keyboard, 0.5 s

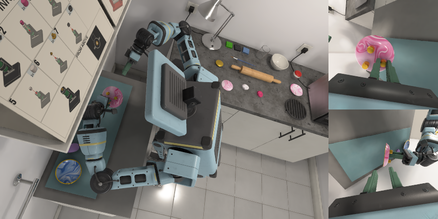R 32 990 702, -38 74 -56, -2 -61 -79, 32. L -36 1099 562, 32 70 64, -17 71 -69, 17. Camera 1250, 22 87 44, 97 -24 0

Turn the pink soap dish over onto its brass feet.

R> a6 r5 s81 k15 q2 j12 L> a1 r19 s47 i14 q10 l11 x17
